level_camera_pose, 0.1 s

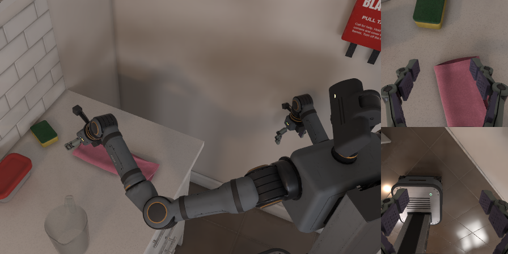R 523 1414 1170, 0 100 0, 93 0 37, 106. L -315 1187 942, -52 78 36, 62 5 78, 80. Camera 2177, 5 76 65, 100 -7 0
R631853542500600500593500537106 L421797486448578536562505578080

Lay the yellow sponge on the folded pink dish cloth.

R631859542500600500593500537106
